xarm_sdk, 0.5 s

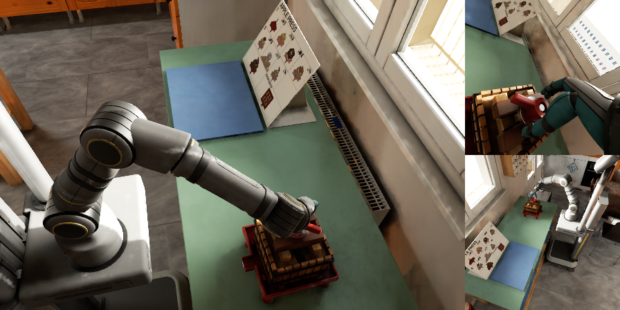R 530 -81 231, 0 1 -100, 83 56 0, 70, tips 12 -2 104, 18 80 105, 4 81 105. Base. Camera 290 -447 987, 14 61 -78, 98 -22 1
arm.set_servo_cartesian([530.2, -81.4, 230.7, 179.7, -0.3, 124.0])
arm.set_gripper_position(740)
arm.move_thumb(12.3, -2.2, 104.4)
arm.move_index(18.0, 80.3, 105.2)
arm.move_middle(3.7, 80.9, 105.3)
base.move(0.0, 0.0, 0.0)

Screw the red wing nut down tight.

arm.set_servo_cartesian([530.1, -79.7, 231.0, 179.8, -0.4, 105.9])
arm.set_gripper_position(738)
arm.move_thumb(12.2, -1.9, 104.4)
arm.move_index(17.7, 80.7, 104.7)
arm.move_middle(3.0, 80.6, 105.3)
base.move(0.0, -0.1, 0.0)
